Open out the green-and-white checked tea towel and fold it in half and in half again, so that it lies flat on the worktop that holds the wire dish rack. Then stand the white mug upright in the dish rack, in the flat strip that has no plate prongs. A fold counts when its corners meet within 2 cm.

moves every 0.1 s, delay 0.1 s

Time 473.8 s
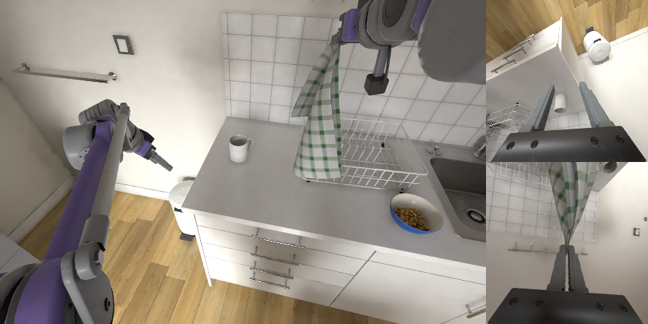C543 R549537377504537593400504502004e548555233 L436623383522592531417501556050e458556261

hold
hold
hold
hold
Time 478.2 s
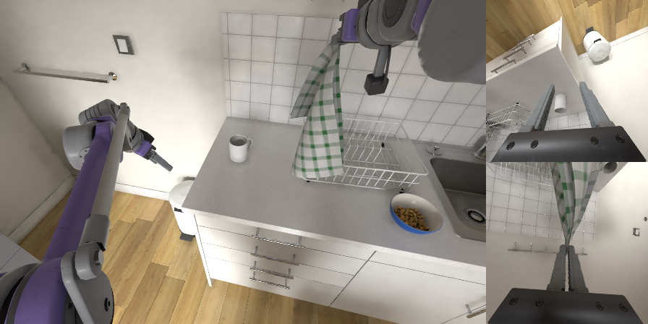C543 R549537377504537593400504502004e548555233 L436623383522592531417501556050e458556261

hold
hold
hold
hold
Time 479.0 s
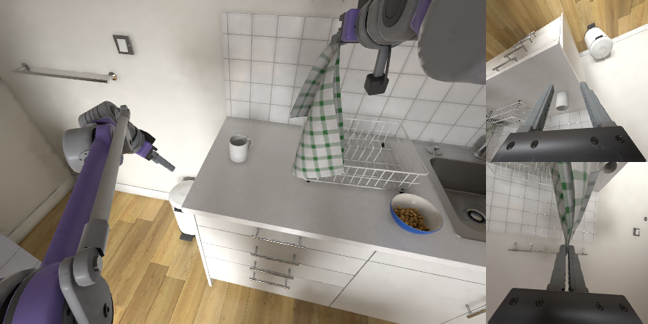C543 R549537377504537593400504502004e548555232 L438623382526590534418502557053e459556259

L528492496510504490500
L530491497511504489497
L529490496511504489500
L528489496511504489500
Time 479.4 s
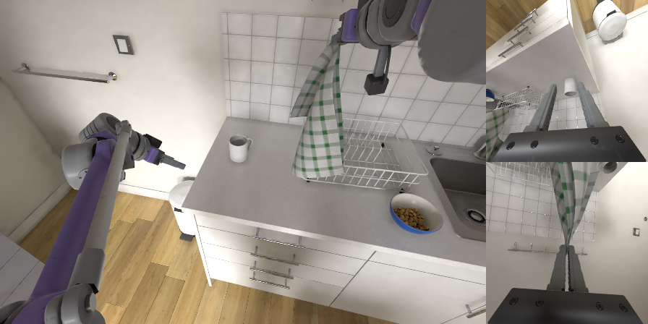C543 R549537377504537593400504502004e548555233 L449619381539580545421504561041e461555252

L528489496511504489500
L528489496511504489495
L528489496511504489500
L528490497511504489500
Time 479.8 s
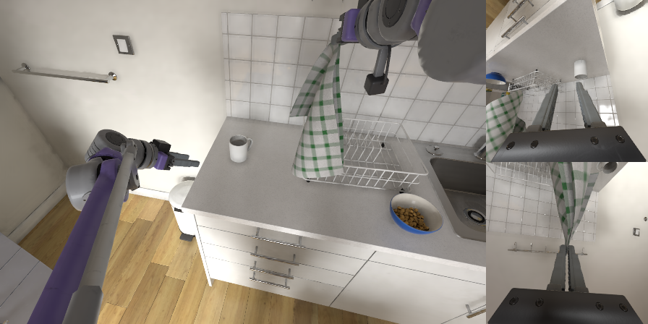C543 R549537377504537593400504502004e548555233 L461615379554565554426506567036e463555246

L528490496511505489500
L527489496511505489495
L527488496511504489500
L527487495512504489500
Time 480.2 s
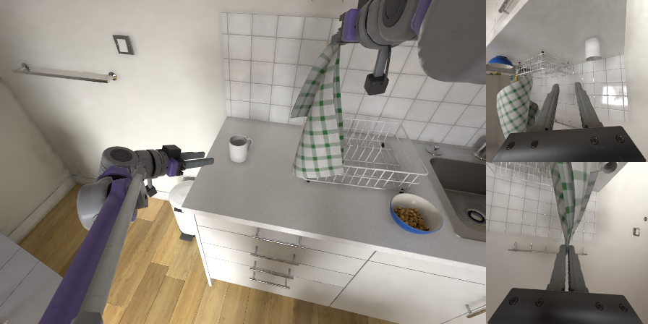C543 R549537377504537593400504502004e548555233 L471611377565548559430506572031e464555244

L527486495512504489500
L527486495511504489495
L526487495511504489500
L525487495511504489500
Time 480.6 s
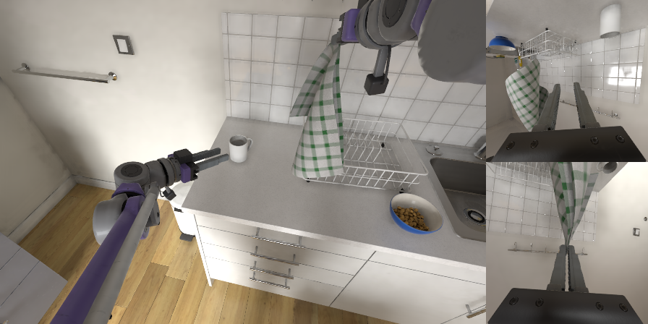C543 R549537377504537593400504502004e548555233 L482606375574526562435503576026e463555243

L526487494511504489500
L526487494511504489496
L526487497511504489500
L526487500511505489500
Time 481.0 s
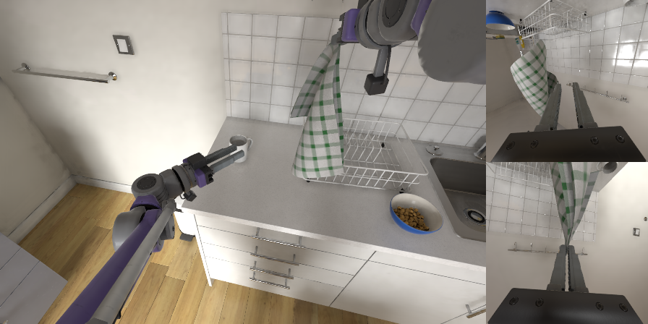C543 R549537377504537593400504502004e548555233 L495600373581501559441500581022e462555247

L527486505511505489500
L527486509511504490500
L528486511511504490500
L527486512511504490503
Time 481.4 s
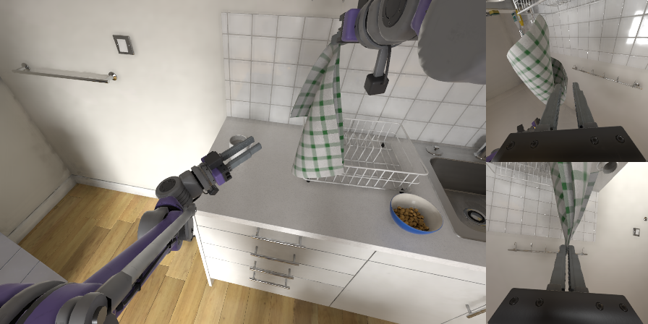C543 R549537377504537593400504502004e548555232 L506595375583478552446495584022e462556258

L524486512508503492500
L521488510505502495500
L517490508502501497495
L514492507501500499500
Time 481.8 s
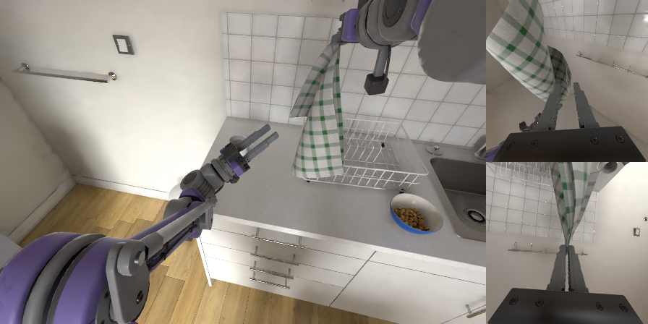C543 R549537377504537593400504502004e548555232 L517590380581463545449491585025e464558270

L509495506
L506497504
L503498502
hold
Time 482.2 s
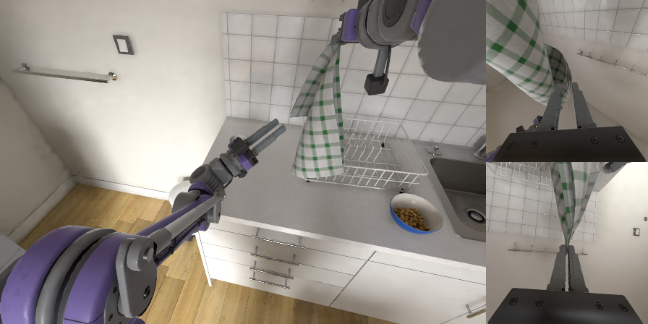C543 R549537377504537593400504502004e548555233 L521587383581462544449490585020e465559271

hold
hold
L500500500
hold
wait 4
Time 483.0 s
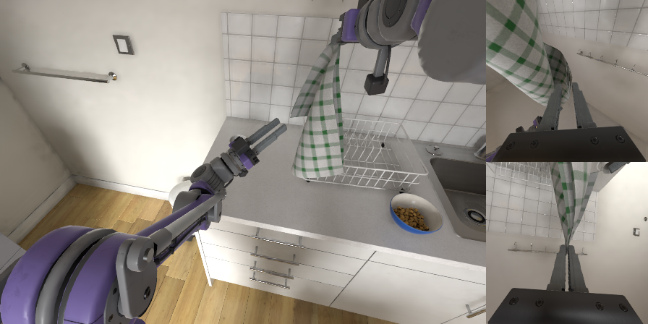C543 R549537377504537593400504502004e548555233 L522587383581462544449490585020e465559271

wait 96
L501500500500500500494
L504498502
L507496504
L509494505
L509494505
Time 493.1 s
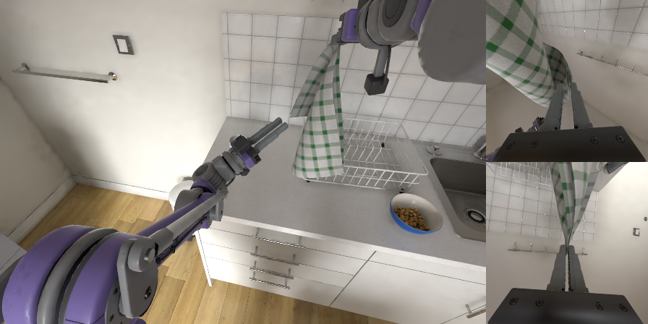C543 R549537377504537593400504502004e548555233 L523586384581462544449490585014e465559271

L509495504
L507496503
L504497501
L502499500
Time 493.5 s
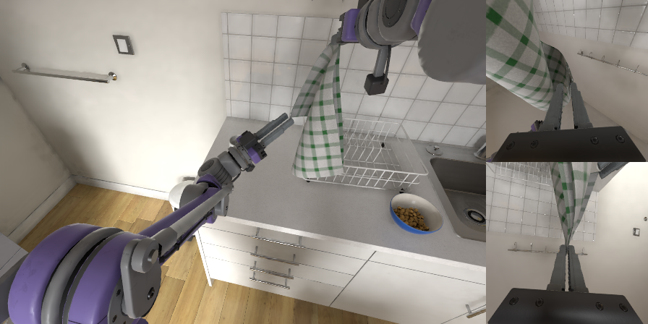C543 R549537377504537593400504502004e548555233 L527584385581462544449490585014e466559272

L502500499
L502500497
L503500496
L504500495
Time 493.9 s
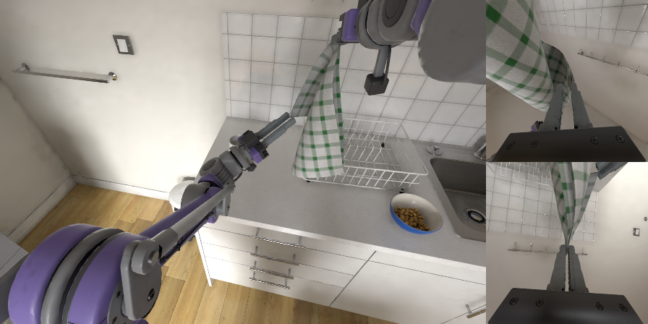C543 R549537377504537593400504502004e548555232 L528584385581462544449490585014e466559271

L504500495
L503500496
L502500498
hold
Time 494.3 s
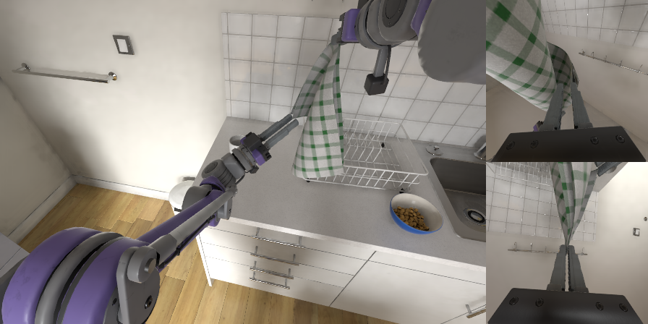C543 R549537377504537593400504502004e548555233 L529584383581462545449490585014e466558270

hold
L502499498
L503499497
L504499498
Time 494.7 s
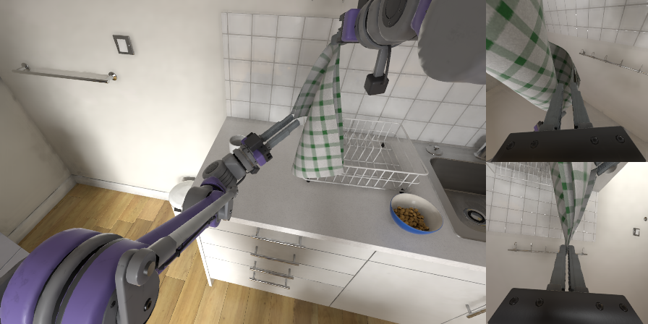C543 R549537377504537593400504502004e548555232 L530584382581462544449490585014e466558270

L505498500
L506497502
L506497503
L506497504
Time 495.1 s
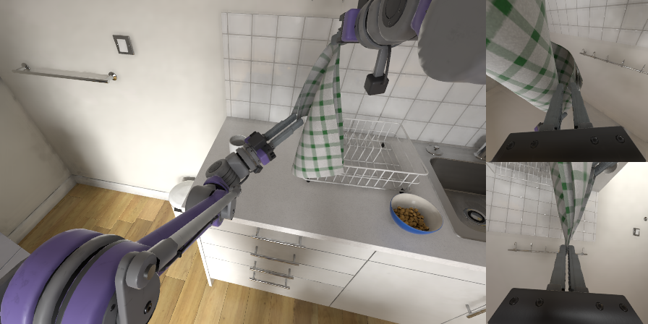C543 R549537377504537593400504502004e548555233 L533583383581462544449490585014e466558269

L505497504
L504498503
L502499503
L501499502
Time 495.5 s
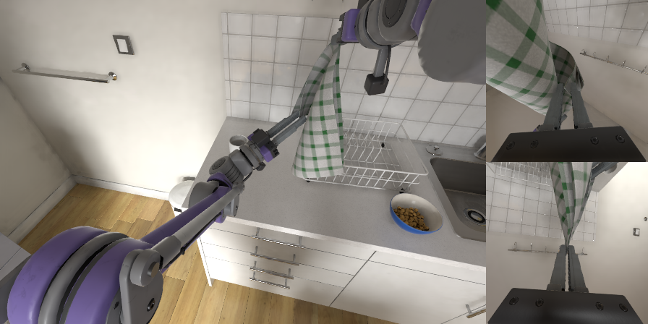C543 R549537377504537593400504502004e548555233 L534582384581462544449490585014e467559270

hold
hold
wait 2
L499500501500500500493
L499500502500500500493
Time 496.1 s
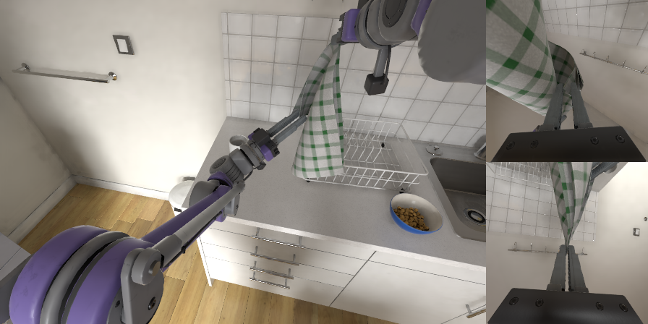C543 R549537377504537593400504502004e548555233 L535581385581462544449490585014e467559270

L499500502500500500493
L499500501500500500495
hold
hold
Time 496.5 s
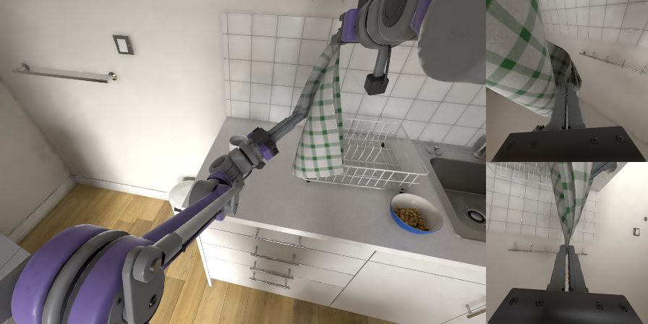C543 R549537377504537593400504502004e548555233 L534581385581462544449490585002e467559271

hold
hold
hold
hold
hold
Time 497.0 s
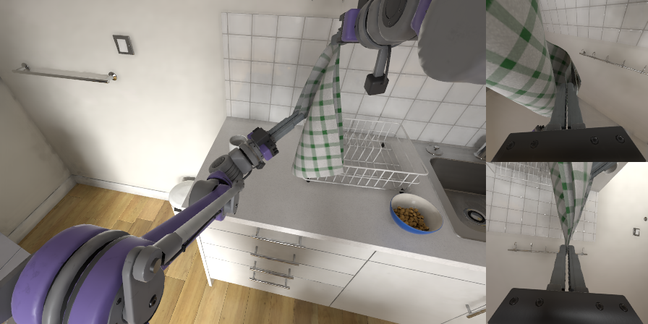C543 R549537377504537593400504502004e548555233 L534581385581462544449490585002e467559271

R506504498 L499497500497501499500
R514510497499499500500 L498494500495501499500
R521516495 L497491500493501498500
R525521494498499499500 L496489501491501497500
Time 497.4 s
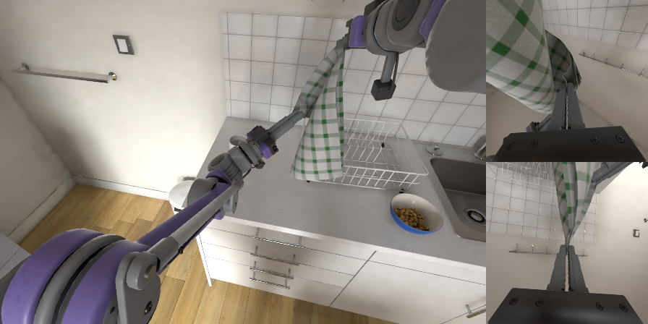C543 R553540376503538593400504501004e548555231 L534580385581463545450495586002e466558269

R526525493 L494488500489502496500
R525526494498499500500 L493487500488502496500
R522527495497499500500 L494487500488502496500
R519527496 L496487499488502496500
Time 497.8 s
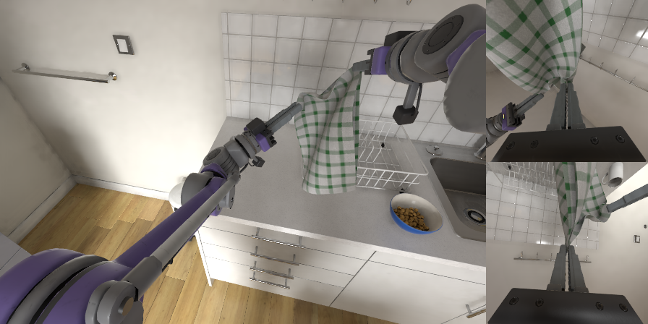C543 R564551373502540592400505500004e547555225 L531575386580466549452512587002e465557263

R515528496498499500500 L496487499488502496500
R510528497497499500500 L496487499488502496500
R505528498 L497487499487503496500
R502527499 L498487499486503496500
